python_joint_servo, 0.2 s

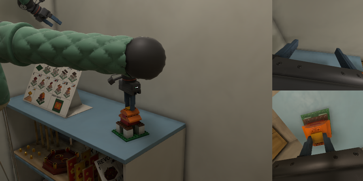R joints 89 73 -106 126 -101 77 66, 582 -381 134, 0 0 -100, 20 98 0, 31. L joints 152 -14 146 130 114 52 67, 704 380 440, 75 -18 -64, -8 -98 18, 110. Torso joints 692. Base. Camera -311 -1281 643, 68 66 -32, 69 -72 -1
right.servo_j([1.553, 1.272, -1.848, 2.195, -1.757, 1.336, 1.153])
right.gripper.move(0.031)
left.servo_j([2.648, -0.248, 2.554, 2.261, 1.986, 0.905, 1.164])
left.gripper.move(0.110)
torso.move(0.692)
base.move(0.000, 0.000, 0.000)

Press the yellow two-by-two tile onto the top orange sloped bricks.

right.servo_j([1.549, 1.269, -1.849, 2.193, -1.759, 1.336, 1.155])
right.gripper.move(0.021)
left.servo_j([2.650, -0.248, 2.554, 2.260, 1.983, 0.904, 1.167])
